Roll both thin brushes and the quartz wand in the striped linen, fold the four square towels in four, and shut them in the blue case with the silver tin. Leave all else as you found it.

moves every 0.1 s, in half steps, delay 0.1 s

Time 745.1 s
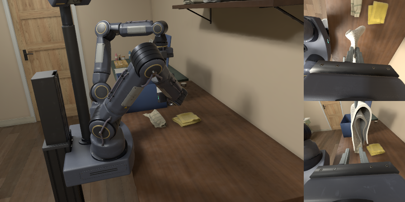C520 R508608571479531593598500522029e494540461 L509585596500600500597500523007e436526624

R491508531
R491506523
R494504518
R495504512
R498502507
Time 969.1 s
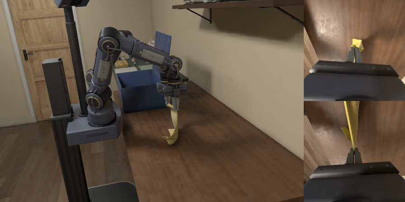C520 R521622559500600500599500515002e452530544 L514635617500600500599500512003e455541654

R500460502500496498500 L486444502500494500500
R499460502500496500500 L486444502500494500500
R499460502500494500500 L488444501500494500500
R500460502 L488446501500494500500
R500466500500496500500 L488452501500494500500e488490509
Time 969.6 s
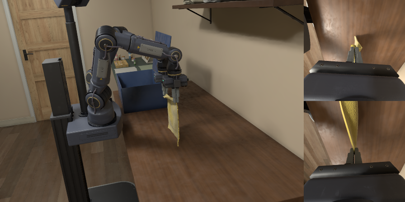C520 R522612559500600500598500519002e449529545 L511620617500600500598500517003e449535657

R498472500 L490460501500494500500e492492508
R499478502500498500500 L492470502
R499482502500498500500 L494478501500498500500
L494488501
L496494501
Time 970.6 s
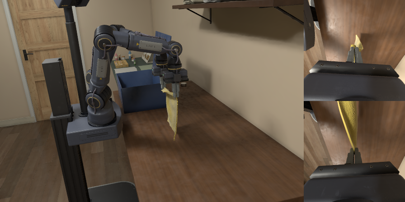C520 R522606559500600500598500521002e447528546 L509612617500600500598500521003e446532659

L497498503
L497498503
hold
hold
hold
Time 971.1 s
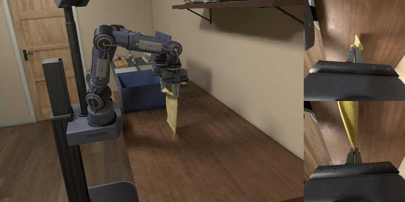C520 R522606559500600500598500521002e447528546 L509612617500600500598500522003e446533659

hold
hold
hold
hold
hold
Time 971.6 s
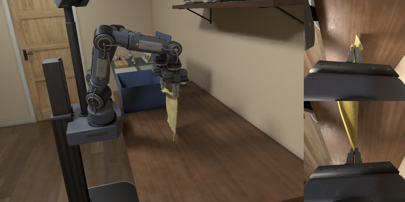C520 R522606559500600500598500521002e447528546 L509612617500600500598500522003e446533659

hold
hold
hold
hold
hold
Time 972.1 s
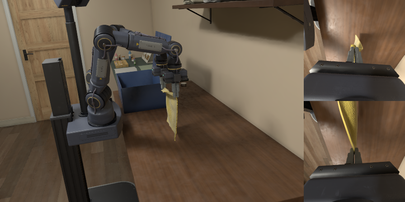C520 R522606559500600500598500521002e447528546 L509612617500600500598500522003e446533659

hold
hold
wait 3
R490500501 L492500500
R484504500 L485504500
R476508496 L477508498
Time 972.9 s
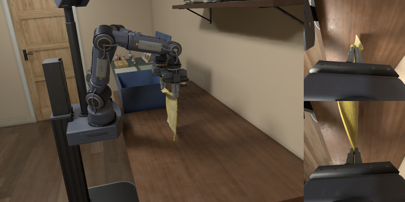C520 R521606559500600500598500521002e447528546 L509612617500600500598500522003e446532659

R470512495 L470512495
R463514493 L465514492
R457518492498498500500 L459518492
R459522492 L457520492
R467526494 L464522495
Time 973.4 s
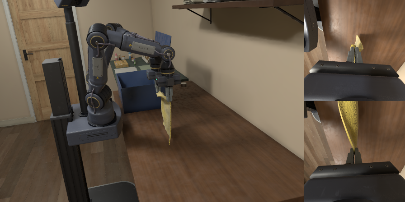C520 R513611557500600500598500522002e440526547 L500616615500600500598500522003e442530659

R494526500 L490524501
R523524509 L518524506
R542520512 L538524511
R544518511 L540520512
R540518512 L538518513
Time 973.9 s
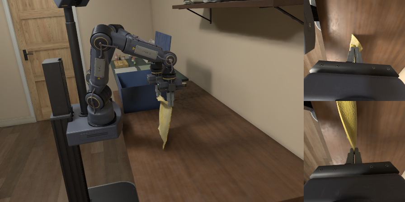C520 R516617558499600500598501522002e444527546 L503623615499600500598501522003e444532657

R540518512 L538518511
R540518512 L540518511
R542518512 L540518511
R540518511 L538520513
R540520511 L538520513
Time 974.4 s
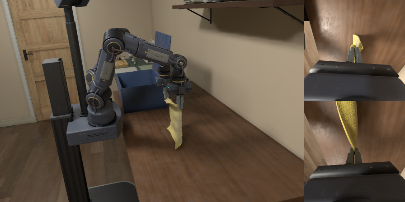C520 R528623561499600500598501522002e457532545 L514628618499600500598501521003e452537656

R540520512 L538518511
R540520512 L538520511
R540520512 L538520511
R540520511 L540520511
R542520510 L540520511
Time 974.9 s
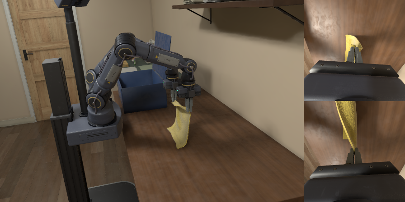C520 R539629563499600500598501522002e468539545 L525634620499600500598501522003e460545655

R540522511 L538522511
R538524511500500498500 L536522511
R538524511 L536524511
R538526511e540538504 L536526511
R538526511 L535526510
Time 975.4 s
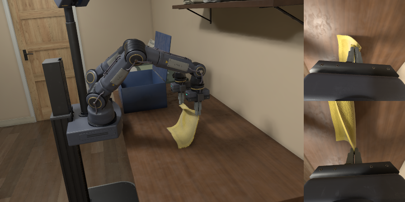C520 R550635566500600500598500522002e479546547 L535640623499600500598501521003e467554654

R538526511 L535524510
R536522511 L534524510
R532520511 L529522509
R527518508 L525518508
R518512506 L516512506
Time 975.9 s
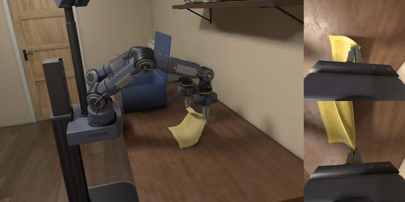C520 R560642568500600500598500522002e488556550 L545647625499600500598501522003e474565653

R514508505 L512508505
hold
L500500502
hold
hold
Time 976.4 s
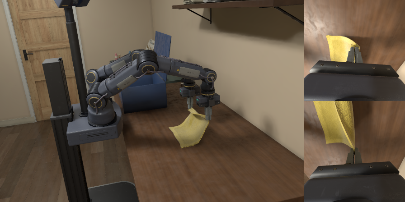C520 R563644569500600499598500522002e491559551 L547649625500600500598500522003e476570653

hold
R492500500501500498500 L492500500501500498500
R487500497501500496500 L487502499
R478502495502500493500 L483502498502500493500
R476502494502498491500 L481504499502500491500
R467506492503500489500 L475506498502500491500
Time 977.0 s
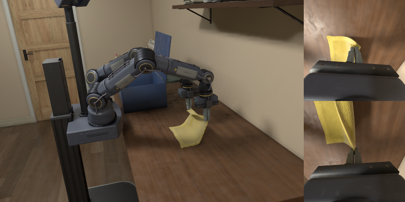C520 R560645568504600501598496522002e488556549 L545650625503600501598497521003e475567652

R462506489505500486500 L472508497502498491500
R460508489504500484500 L472510495501498489500
R461510491502500485500 L472512495503500489500
R463514491503500487500 L472512497503500489500e482476494
R465518492503500487500 L472514497503500489500
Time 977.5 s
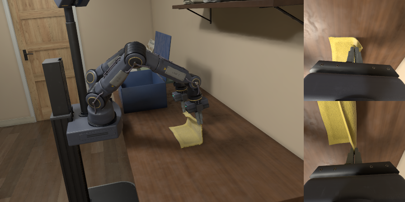C520 R551647565516599504596484521002e479548544 L539653623512599503597488521002e469558650

R465518492502500485500 L474516496501500489500
R463518493502500485500 L474516494501500489500
R463520491502500485500 L472516497503500489500
R465520492503500487500 L474516496503500489500
R467524494503500487500 L477520498503500489500
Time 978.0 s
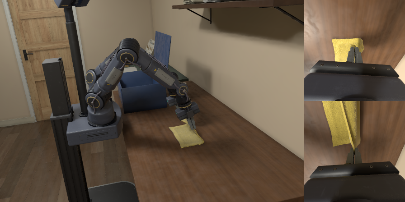C520 R542653563528596506593471521002e471543541 L532657622521598505595478521002e464553647

R469526493503500487500 L477522498501500489500
R470528495503500487500 L476522496502500491500
R472528495503500487500 L479522497502500491500
R472530495502500485500 L479522499502500491500
R472532497503500487500 L479522497502500491500
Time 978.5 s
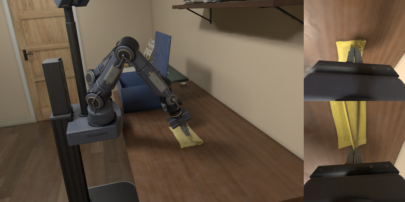C520 R535661561540591509589459520002e470542542 L527664620530595507593469521002e459552640

R475532498503500487500 L481524497502500491500
R476532496503500487500 L481526499502500493500
R483526496501500489500 L485522500502500493500
R486524495500500492500 L487516499
R489518497500500492500 L487514499
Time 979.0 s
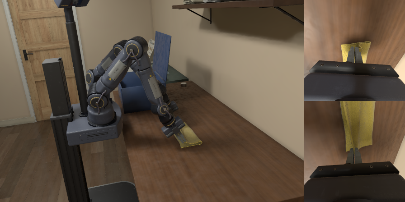C520 R529669561549587511584450519002e479542557 L523670620536593509591463520002e455554633

R491512498 L492510500500500498500
hold
hold
hold
R498498500500500498519 L499498502500500500521
hold
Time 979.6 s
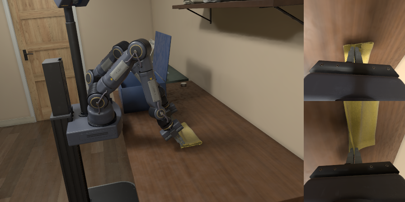C520 R528672560551585512583447519002e483545559 L521672619536593508591463520002e455555630

R498500500500500500500
hold
R498498500
hold
hold
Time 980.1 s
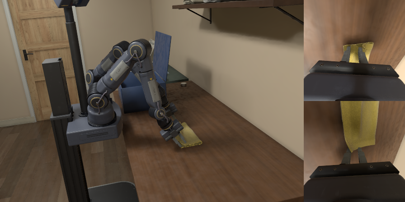C520 R528672560551585512583447519021e483545559 L522672619536593508591463520023e455555630

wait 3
R492488500500500500492 L494486500500500498492
R483474498500502500504 L487472499
R476458496 L481456499500500500500
R474450496502504501512 L478444502500502502515
R482454501504512509500 L470430512500508508518
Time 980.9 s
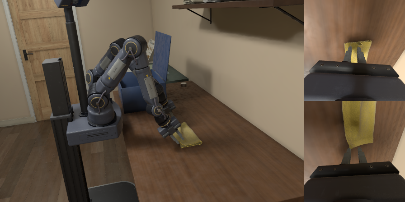C520 R525666559552585511583447518027e478541558 L519665619537593508590462520015e451551631

R491462504506520517504 L465420525500512515522
R502472510505524519500 L464420538499514519500
R508476508505526519503 L465422542499518519505e490446599
R509478510505526519500 L464422544499518521500
R506478509507524519503 L462422545499518521512
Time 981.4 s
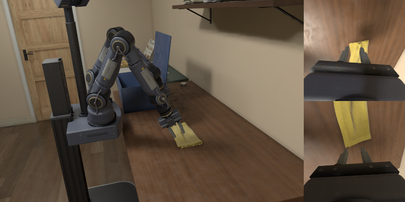C520 R524658560540591507592460498040e465535549 L511645627525597504597475508039e446536650

R505478513507524519500 L462420545500518523500
R505480513507524519500 L462422545500520523503
R507488519506526517500 L462424547499520521500
R508494523505528513504 L461424551499520519504
R507500527502530510500 L460442564500522515500
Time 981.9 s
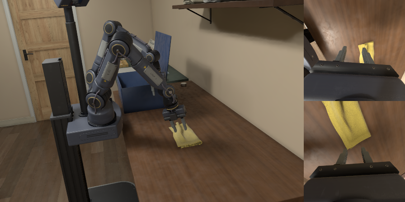C520 R527654564526597505594476474047e464536545 L501625638507600501599493491053e440527671

R505504528502532508500 L460460576501524510500
R503506528502532508500 L460476585501526506500
R503504528502532508500 L461482588500526502505
R505504530501532506500 L461488588500526500500
R506504532503532505504 L461488590500526500503
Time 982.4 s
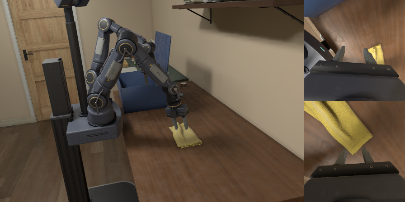C520 R528655571519598501584484448047e470537552 L492617659501600500595499469058e429523686

R505506530504532507500 L461486590500528500500
R505506528502532508505 L461486588500528502503
R505506530502530508500 L461486588502526501500
R505504530501530506500 L463488588502526500503
R505504528501532506500 L462488586500526500500
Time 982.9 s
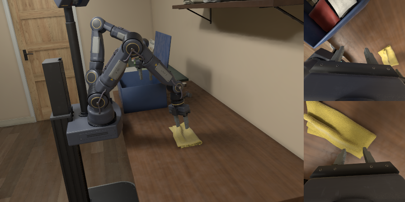C520 R531657579512599499567491426052e475539559 L482613682501600500585499447067e414522699

R505506530504532507503e521514517 L461488588500526500503
R506506532504532507500e520516515 L461486588500528500500
R505506530504532507500 L460486587502528501500
R505504530502530508500 L460486587502526501500
R505504528501530506500 L462488586500526500504
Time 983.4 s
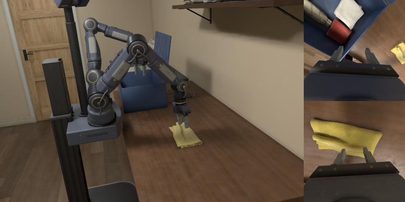C520 R532658586505600499542496410055e480542564 L473610705501600500569499427070e400523704

R504504526501528506500 L466488577500524500500
R501504520503522505505 L473490563502520500500
R502502514503516503500 L479492547502514500500
R501502510500512502500 L483494531500510500500
L490496517
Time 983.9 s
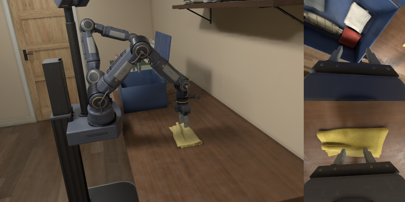C520 R534660592500600500523499403055e484544569 L466608722501600499555499416074e393523705

R500500502500502500504 L497498505500502502504
R500498498502500500497
L500498498502500500500
R498498499500500500500
hold
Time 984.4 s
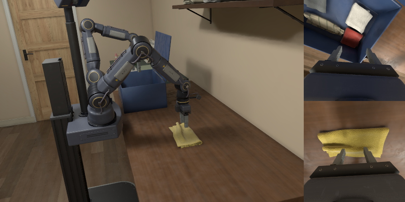C520 R534660592500600500521500402057e484545569 L465608724500600500554500416078e393523705

L498500499500500500497
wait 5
R500498498
hold
hold
hold
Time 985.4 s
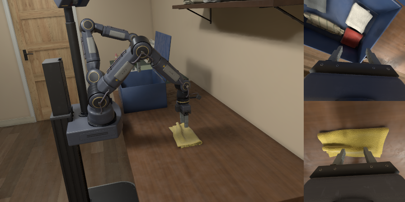C520 R534660592500600500521500402057e484545569 L465608724500600500554500416075e393523705

R500504500500500500504
R504508499
R506512499
R508516500
R512522499
R516524498
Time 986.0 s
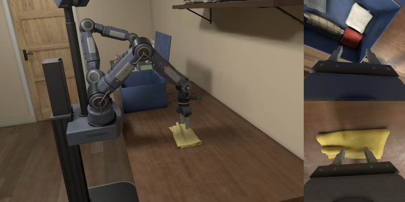C520 R535662592500600499521500402061e486547570 L465608724500600500554500416075e393523705

R516526500
R515526500502500500500
R506530500502500500505
R498528499
R486524495
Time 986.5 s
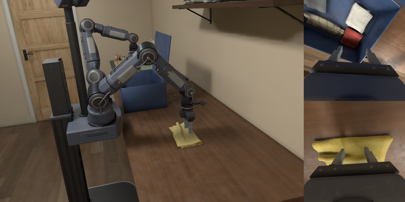C520 R539670592500600500521500402061e491553571 L465608724500600500554500416075e393523705

R478516493
R474508494500500500497
R476500496
R482498494
R486500495
